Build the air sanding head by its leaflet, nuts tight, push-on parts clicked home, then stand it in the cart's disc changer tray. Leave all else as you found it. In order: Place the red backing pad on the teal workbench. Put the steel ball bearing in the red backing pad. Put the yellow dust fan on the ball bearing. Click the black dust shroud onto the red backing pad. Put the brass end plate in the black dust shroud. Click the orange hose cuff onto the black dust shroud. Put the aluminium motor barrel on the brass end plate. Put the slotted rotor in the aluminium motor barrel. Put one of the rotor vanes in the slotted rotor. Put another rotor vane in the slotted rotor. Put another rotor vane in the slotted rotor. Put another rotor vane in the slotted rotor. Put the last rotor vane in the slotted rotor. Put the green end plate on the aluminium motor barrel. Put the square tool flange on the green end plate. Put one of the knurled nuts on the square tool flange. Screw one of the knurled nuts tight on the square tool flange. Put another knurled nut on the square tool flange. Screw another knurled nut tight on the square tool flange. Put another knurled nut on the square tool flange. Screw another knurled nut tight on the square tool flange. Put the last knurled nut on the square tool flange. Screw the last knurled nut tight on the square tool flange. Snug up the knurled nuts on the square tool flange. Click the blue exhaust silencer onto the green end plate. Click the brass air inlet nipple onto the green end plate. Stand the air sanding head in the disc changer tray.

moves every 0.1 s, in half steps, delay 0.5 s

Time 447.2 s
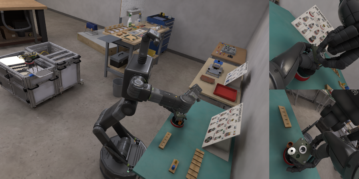C535 R620725521500600500400500493014t514533624i524561626m506561626r490543556l478542551e602668465 L626737513512509401401499488053t510485627i528414627m501420631r487382618l470391599e531733599

Rt505508498i499494498m500494498
Rt502504499i499497499m500497499
Rt499500500i499500500m500500501
R502500499t500499500i500501500m500501500
Rt500498500i500501500m500502500
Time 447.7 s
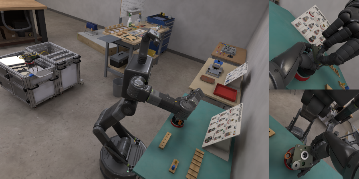C535 R620725521499600500407499538014t514532624i524561626m506561625r490543556l478542551e600671455 L626737513512509401401499488053t510485627i528414627m501420631r487382618l470391599e531733600

Rt500498500i500501500m500502499
Rt500497500i499502500m500503500
Rt501497500i499506499m500504500r500498504l500499503
Rm500503500r500499503
Ri500503499r500498507l501498506
Ri500499500r500500504l501499503
R500498500500476500500r500500504l500500503
